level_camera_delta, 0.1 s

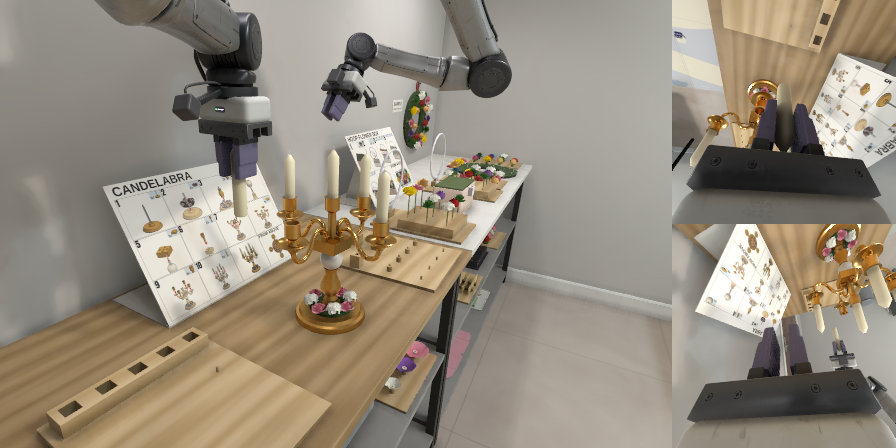R -8 83 1028, -38 82 -42, 74 0 -67, 15. L -144 131 594, 0 100 0, -86 0 51, 20. Base. Camera 473, 1 34 94, 100 -2 0

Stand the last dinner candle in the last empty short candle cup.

R500500500 L528498520500500500495 B500500500
